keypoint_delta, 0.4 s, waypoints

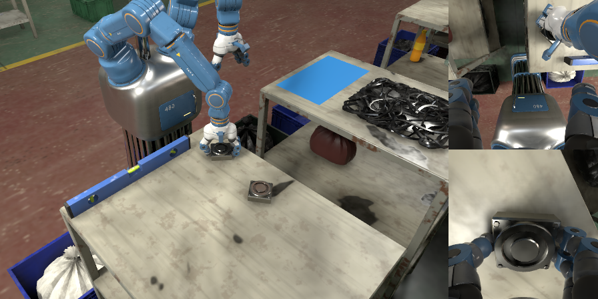R -12 810 960, 1 100 0, 100 -1 7, 65, tips 0 -43 116, 15 44 118, -15 44 118. L 12 566 1092, 0 100 0, -71 0 -70, 115, tips 0 72 116, 15 -71 117, -15 -71 117. Camera 832, 0 64 76, 100 0 0

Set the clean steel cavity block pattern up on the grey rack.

R488480494517499494485499506t500517496i500484497m500484497 L500500500
